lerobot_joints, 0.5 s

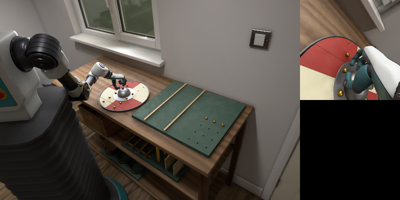R joints 25 -4 54 -46 -67 61, 532 -302 33, -14 -19 -97, 64 -77 5, 10, tips 18 29 107, 18 63 108, 6 44 64, -10 42 57, -22 42 51. Torso joints 460. Base. Camera -663 -584 814, 79 7 -60, 0 -99 -11
{"j1.pos": 25.4, "j2.pos": -3.6, "j3.pos": 53.9, "j4.pos": -45.5, "j5.pos": -67.5, "j6.pos": 60.8, "grip.pos": 11, "thumb_x.pos": 17.9, "thumb_y.pos": 28.6, "thumb_z.pos": 106.6, "index_x.pos": 17.6, "index_y.pos": 63.3, "index_z.pos": 108.0, "middle_x.pos": 6.1, "middle_y.pos": 44.5, "middle_z.pos": 63.8, "ring_x.pos": -10.0, "ring_y.pos": 42.4, "ring_z.pos": 56.5, "little_x.pos": -22.1, "little_y.pos": 41.7, "little_z.pos": 51.1, "t1.pos": 459.9, "forward.pos": 0.0, "left.pos": 0.0, "turn_left.pos": 0.0}

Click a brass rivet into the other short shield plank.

{"j1.pos": 24.7, "j2.pos": 4.0, "j3.pos": 63.0, "j4.pos": -37.3, "j5.pos": -77.5, "j6.pos": 59.5, "grip.pos": 10, "thumb_x.pos": 17.1, "thumb_y.pos": 29.6, "thumb_z.pos": 106.6, "index_x.pos": 17.3, "index_y.pos": 64.9, "index_z.pos": 107.9, "middle_x.pos": 6.1, "middle_y.pos": 44.2, "middle_z.pos": 72.0, "ring_x.pos": -9.9, "ring_y.pos": 40.3, "ring_z.pos": 66.0, "little_x.pos": -21.2, "little_y.pos": 39.4, "little_z.pos": 58.2, "t1.pos": 459.8, "forward.pos": 0.1, "left.pos": 0.0, "turn_left.pos": 0.0}
